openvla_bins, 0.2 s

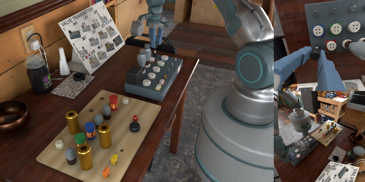R 90 -249 1308, 0 80 59, -73 41 -55, 25. Camera 696, 0 -80 -59

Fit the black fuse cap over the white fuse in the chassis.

128 130 130 128 128 128 0
